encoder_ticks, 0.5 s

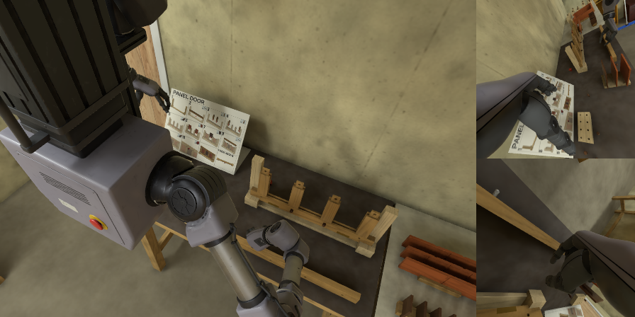R joints -31 44 101 -105 55 -5, 297 -297 102, 75 33 -58, -66 40 -63, 13, tips 15 27 125, 22 66 126, 5 43 74, -11 40 66, -27 38 59. L joints 22 41 107 -107 96 143, 440 260 374, 0 1 -100, -50 87 1, 96, tips 15 12 123, 26 -105 124, 5 -106 125, -16 -106 122, -40 -102 103. Torso joints 730. Base. Camera -253 -454 1141, 60 29 -74, 46 -89 2
1696,2552,3199,857,2675,1995,13,15,27,125,22,66,126,5,43,74,-11,40,66,-27,38,59,2294,2514,3267,831,3143,3671,96,15,12,123,26,-105,124,5,-106,125,-16,-106,122,-40,-102,103,730,0,0,2048

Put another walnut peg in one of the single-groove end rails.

1659,2413,3273,808,2746,2181,13,15,26,125,22,66,126,5,43,73,-11,40,65,-27,38,59,2294,2513,3267,831,3143,3671,96,15,12,123,26,-105,124,5,-106,125,-16,-106,122,-40,-102,103,730,0,0,2048
